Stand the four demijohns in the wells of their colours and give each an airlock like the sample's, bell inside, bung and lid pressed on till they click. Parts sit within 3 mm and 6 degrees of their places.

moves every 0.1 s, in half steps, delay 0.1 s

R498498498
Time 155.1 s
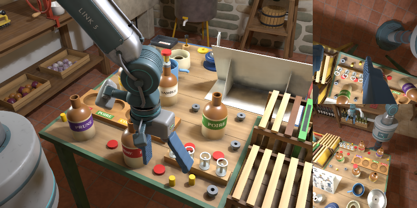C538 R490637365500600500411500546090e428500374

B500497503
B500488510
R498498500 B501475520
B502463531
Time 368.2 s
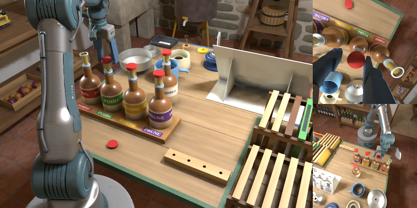C538 R440643510493600503411493545056e438557415

hold
R500498498500500500497
hold
R500496498500500500512
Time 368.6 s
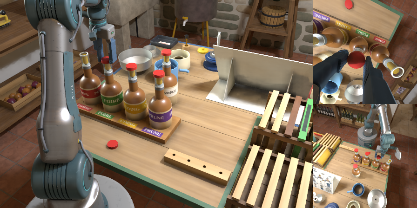C538 R440643510493600503411493545042e438557415

hold
hold
hold
R500496498
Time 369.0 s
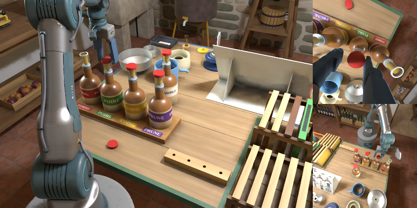C538 R440643510493600503411493545054e438557415

R498480498
R498464496
R498452480
R502456460
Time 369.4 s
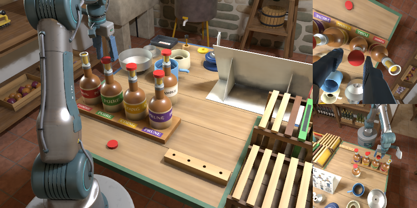C538 R440640510493600503411493545054e438556414

R505478433
R505508413
R506530403
R506540403
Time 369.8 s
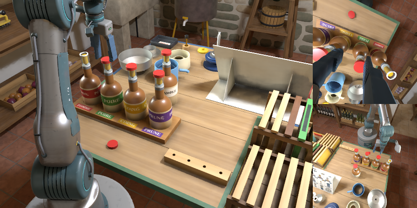C538 R441635500493600504411492545054e438550402

R506546407
R506550409
R505554411
R505558413
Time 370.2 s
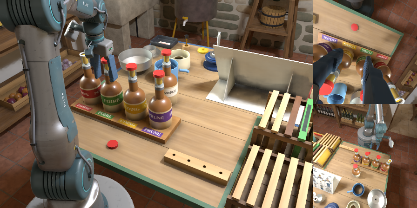C538 R442646477493600504411492545054e437545387

R504568421
R505576431
R504584443
R501590454
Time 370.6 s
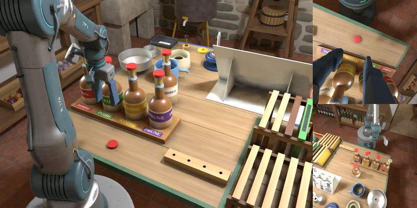C538 R443661460493600504411492545054e437544380

R501594468
R502598478
R501596488
R501590494
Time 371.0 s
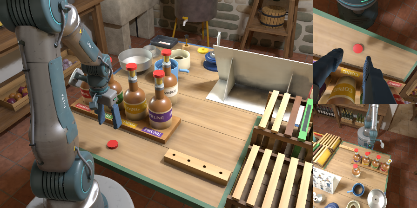C538 R443682453493600503411492545054e439546390

R500568496
R500546498
R500522498
hold
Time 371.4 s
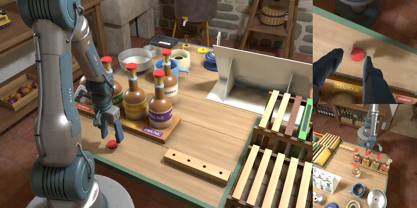C538 R443697453493600503411492545054e441551404

hold
hold
hold
R498508502
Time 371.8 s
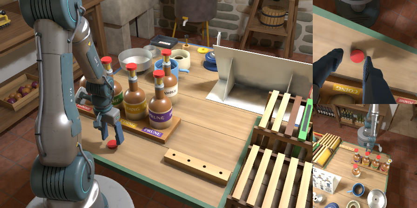C538 R443699453493600503411492545054e441552405

R498520504
R498530504
R498532502
R500526498
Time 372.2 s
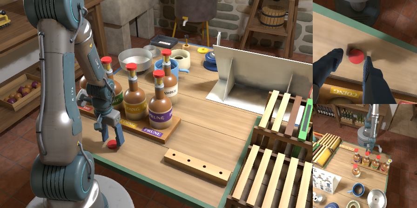C538 R443704454493600503411492545054e441554410

R500516498500500500481
R502506498
hold
hold
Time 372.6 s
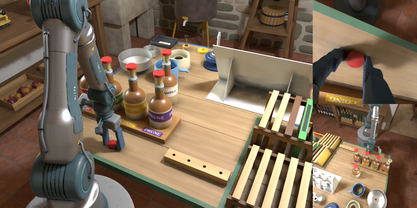C538 R443708454493600503411492545054e442556414

hold
R500498498502500500490
hold
R500488498
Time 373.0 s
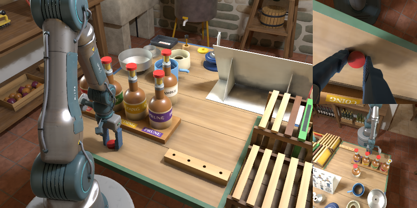C538 R443708454493600503411492545041e442556414

R500472498
R500458498
R500450498
R500460500
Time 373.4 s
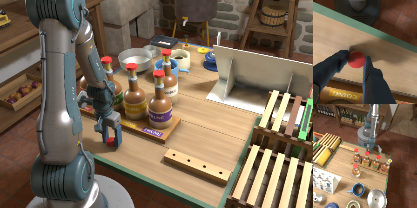C538 R443703454493600504411492545041e441553409

R500480498
hold
hold
R500480500
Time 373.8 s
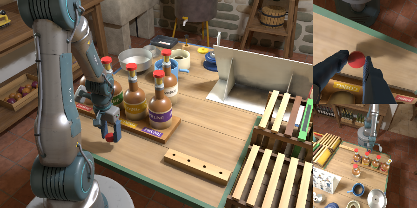C538 R443698454493600504411492545041e441551404

R500456500
R500428498
R498408500
R497398506
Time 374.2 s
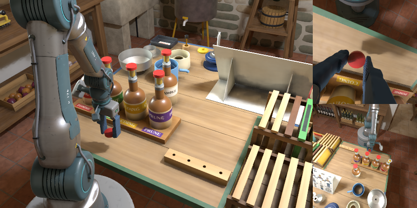C538 R444689454493600504411492545041e440548396

R494396517
R489398531
R485402544
R478410557
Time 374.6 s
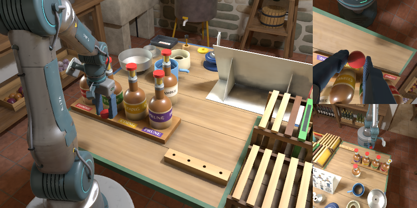C538 R442667457494600504411492545041e437544380

R473420569498500502500
R470434580
R469442588
R466448592
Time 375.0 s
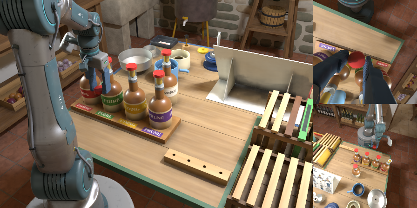C538 R437650472493600503411493545041e436545384

R466452592
R466456592
R466456594
R466454594
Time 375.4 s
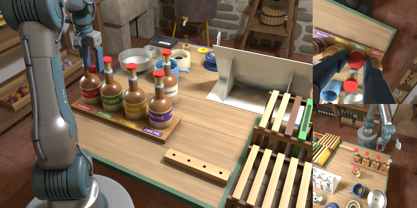C538 R430640492493600503411493545041e435549398

R466456594
R466460594
R466468594
R467486588
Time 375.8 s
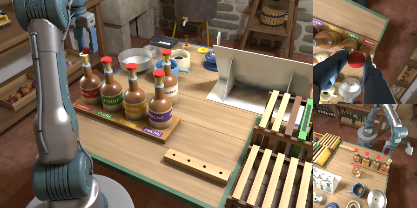C538 R424631510493600503411493545041e432557416

R472508577
R483526550
R492534523
R497522506
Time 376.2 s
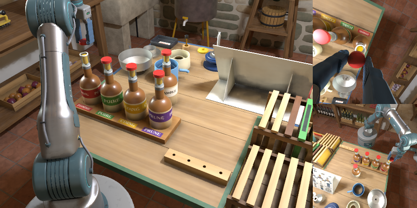C538 R417631528493600502411493545041e429568431

hold
hold
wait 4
R504498496
hold
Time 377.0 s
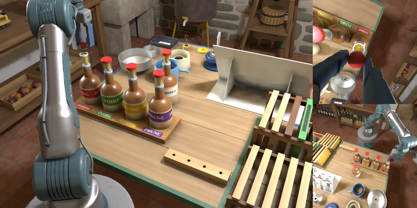C538 R417634529493600503411492545041e429569432

R502496498
hold
R500500496
R495512487
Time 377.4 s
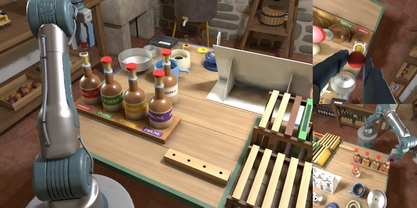C538 R417634529493600503411492545041e429569432

R491522477
R492524479
R494522485
R499518492
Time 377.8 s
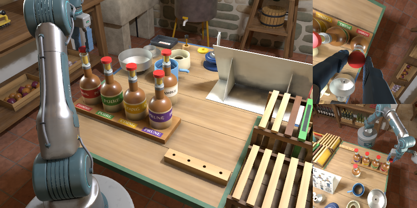C538 R415638527493600503411492545041e428566429

R502516496
R502516498
R502516498
R502508498
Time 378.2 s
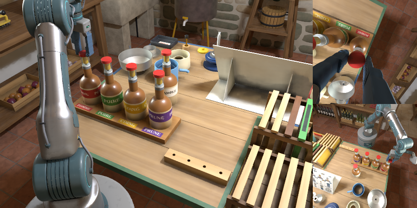C538 R415643526493600503411492545041e428566429

R502508498
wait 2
R502498498
R502490498
R502488498
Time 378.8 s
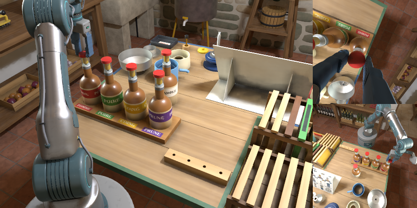C538 R415643525493600503411493545041e428567429

hold
hold
hold
R500502500500500500505
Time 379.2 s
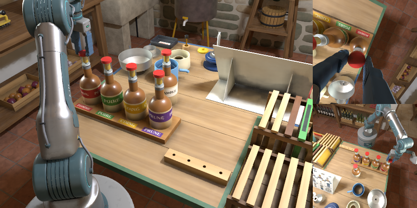C538 R415642526493600503411492545041e428566429

R500508500500500500508
hold
R500498498
R500498498502500500508
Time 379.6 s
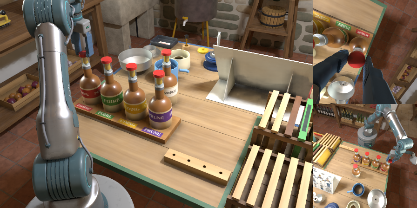C538 R415643526493600503411492545042e428567429

R500498498502500500515
hold
R502498498500500500486
hold
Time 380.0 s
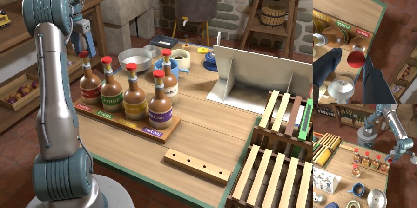C538 R414643526493600504411492545057e428566429

hold
hold
R500496498500500502512
hold
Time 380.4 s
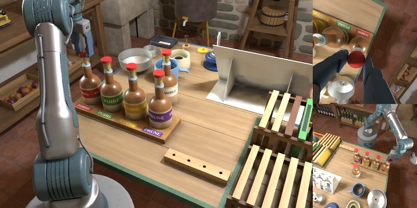C538 R414643526493600504411492545042e428566429

hold
hold
R502494498
R502482498
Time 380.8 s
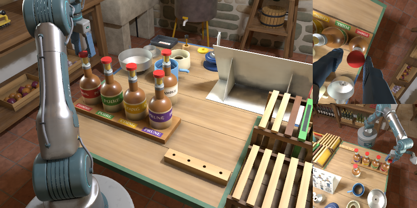C538 R414643526493600504411492545054e428566429

R502466498500500500536
R503442492
R504426481
R505428457
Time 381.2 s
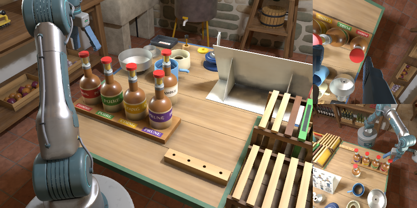C538 R415634525493600504411492545090e428566428

R507442435
R508462421
R510478421
R509490437
